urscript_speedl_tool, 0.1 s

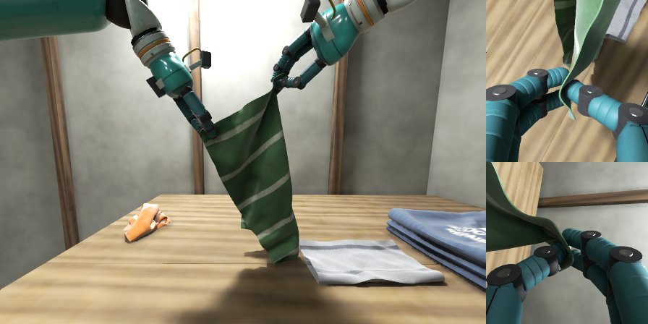R 86 -147 382, -58 35 74, -16 -93 32, 0, tips 0 -6 146, 12 3 148, -12 5 148. L -69 -27 347, 47 80 38, 43 17 -89, 0, tips 0 6 143, 12 -6 145, -12 -6 144. Base. Head 0 6. Camera 1108, 0 10 99, 100 0 0

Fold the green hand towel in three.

speedl(in_tool([0.007, -0.017, -0.044, 0.26, -0.38, 0.29]), a=5) # right
rq_move(255) # right
set_thumb([0.000, 0.000, 0.000]) # right
set_index([0.000, 0.000, 0.000]) # right
set_middle([0.000, 0.000, 0.000]) # right
speedl(in_tool([-0.005, 0.001, -0.068, -0.04, -0.23, 0.21]), a=5) # left
rq_move(255) # left
set_thumb([0.000, 0.000, 0.000]) # left
set_index([0.000, 0.000, 0.000]) # left
set_middle([0.000, 0.000, 0.000]) # left
set_base([0.000, 0.000, 0.00])
set_head([0.00, 0.00])
